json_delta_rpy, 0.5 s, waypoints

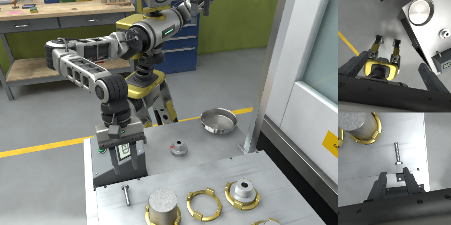R 342 -652 172, 23 -20 -95, -65 -76 0, 36. L 275 -48 396, 0 0 -100, 0 -100 0, 110. Camera 659 -1003 677, -39 71 -58, 88 48 0

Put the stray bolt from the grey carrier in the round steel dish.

{"right": {"position": {"x": 15.9, "y": -31.2, "z": -22.0}, "rotation": {"roll": -1.1, "pitch": -1.5, "yaw": -3.5}}}
